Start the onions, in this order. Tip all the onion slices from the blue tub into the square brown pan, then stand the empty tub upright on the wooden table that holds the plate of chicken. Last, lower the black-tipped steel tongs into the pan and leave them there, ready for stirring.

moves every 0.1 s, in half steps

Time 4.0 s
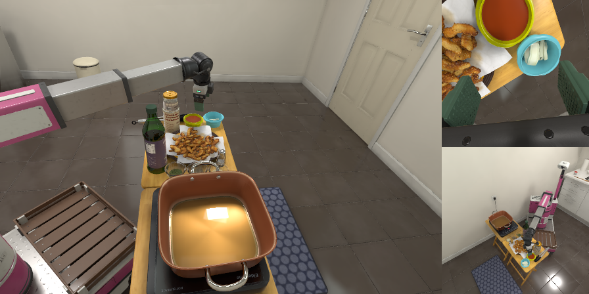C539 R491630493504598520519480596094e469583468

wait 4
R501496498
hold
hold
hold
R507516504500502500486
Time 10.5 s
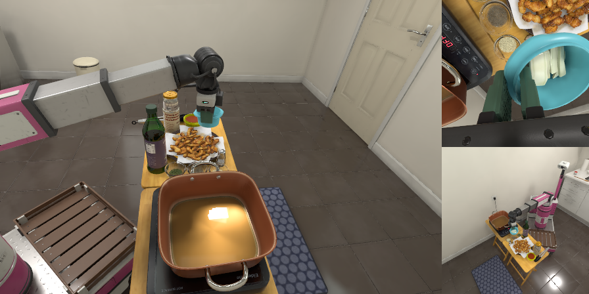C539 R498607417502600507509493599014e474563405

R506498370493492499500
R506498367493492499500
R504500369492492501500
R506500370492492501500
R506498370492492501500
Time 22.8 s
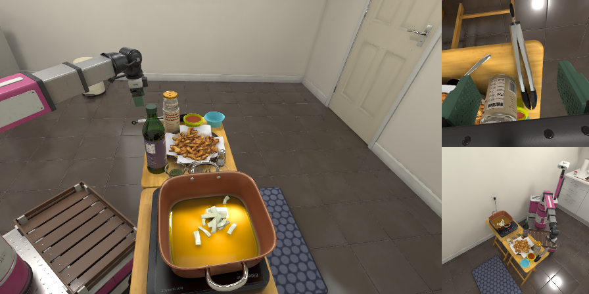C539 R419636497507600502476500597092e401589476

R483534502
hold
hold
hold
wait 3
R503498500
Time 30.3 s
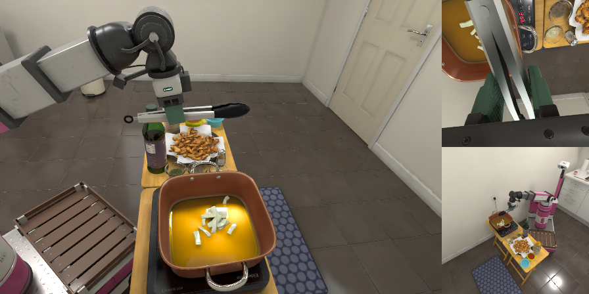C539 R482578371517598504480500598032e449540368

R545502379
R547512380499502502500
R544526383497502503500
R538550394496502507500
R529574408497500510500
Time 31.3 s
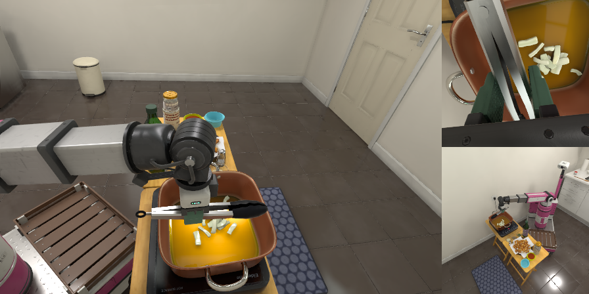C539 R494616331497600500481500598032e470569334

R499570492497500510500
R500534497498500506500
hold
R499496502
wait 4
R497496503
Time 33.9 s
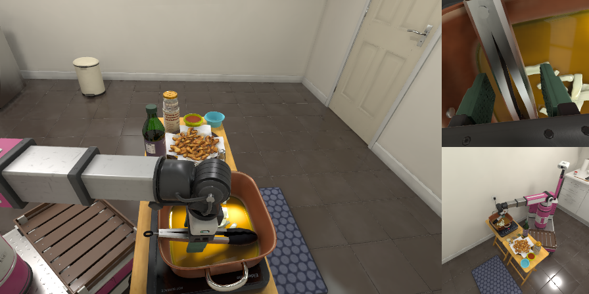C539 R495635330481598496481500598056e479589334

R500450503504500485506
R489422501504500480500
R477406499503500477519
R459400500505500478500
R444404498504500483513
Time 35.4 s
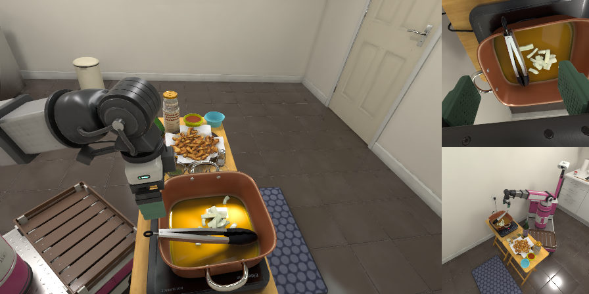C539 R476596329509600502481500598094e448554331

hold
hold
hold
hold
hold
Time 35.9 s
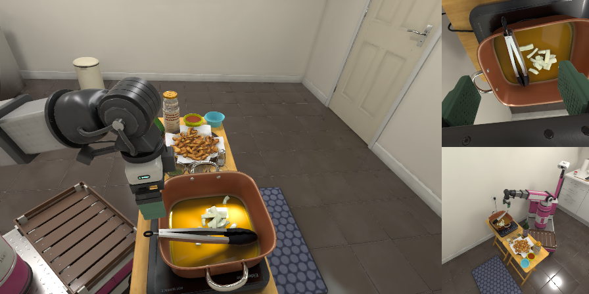C539 R476596329509600502481500598094e448554331

done
